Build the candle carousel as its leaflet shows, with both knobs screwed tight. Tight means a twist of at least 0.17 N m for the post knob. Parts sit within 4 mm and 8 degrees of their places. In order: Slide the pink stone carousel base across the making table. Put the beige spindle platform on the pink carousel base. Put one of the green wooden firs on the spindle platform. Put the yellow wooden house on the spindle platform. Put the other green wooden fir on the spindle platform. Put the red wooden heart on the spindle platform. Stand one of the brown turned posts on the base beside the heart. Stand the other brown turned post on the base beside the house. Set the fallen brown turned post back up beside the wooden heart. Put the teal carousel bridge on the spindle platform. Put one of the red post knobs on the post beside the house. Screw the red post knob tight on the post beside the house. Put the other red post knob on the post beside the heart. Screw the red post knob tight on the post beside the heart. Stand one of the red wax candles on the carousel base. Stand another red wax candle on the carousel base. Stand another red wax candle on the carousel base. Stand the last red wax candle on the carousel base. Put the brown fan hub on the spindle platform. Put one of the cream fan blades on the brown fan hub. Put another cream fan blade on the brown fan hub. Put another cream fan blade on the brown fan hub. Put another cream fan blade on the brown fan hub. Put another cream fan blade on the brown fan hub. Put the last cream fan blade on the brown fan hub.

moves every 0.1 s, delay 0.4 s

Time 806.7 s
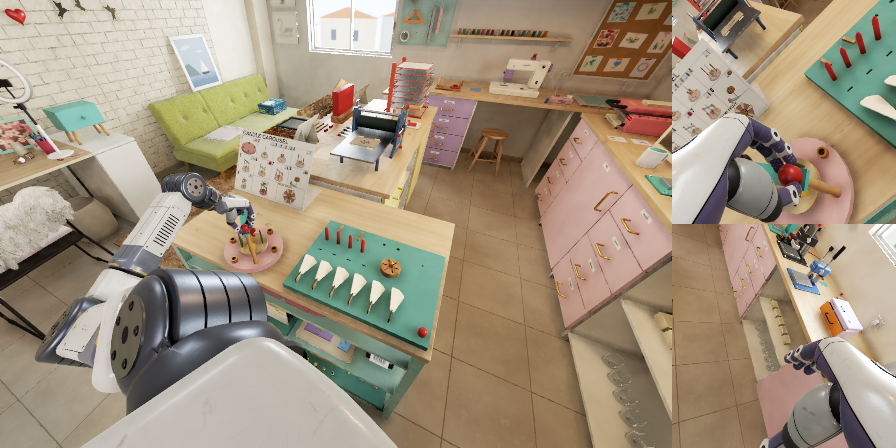C542 R613575276500600500592500538096t515488623i521606624m504606625r487607622l472604602e626541192 L429631389499600499437499422016t516469624i524438625m505437625r490459563l479461557e401602293 E551542

L500501501500556500500t500480493i498511496m501510496r500499497l500499498
L499501500500552500500t500483495i498510497m501508497l500499498e513467543
L499501500499533500500t500485495i498508497m500507497
L499501500499515500500t500486496m500506498r499499499l500499499
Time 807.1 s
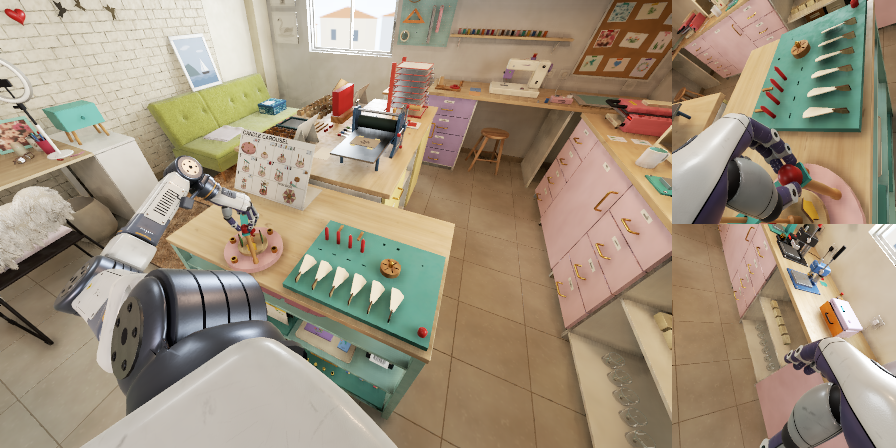C542 R613575276500600500592500538096t515488623i521606624m504606625r487607622l472604602e626541192 L429631389500600499401500488016t516469624i524438625m505438625r490460559l479461554e402594308 E551542

L500501499500503500500i499508498
Lt500482494i499510497m500509497r500499499l500499499
L500501500t500479493i498511496m500510496r500499499
hold
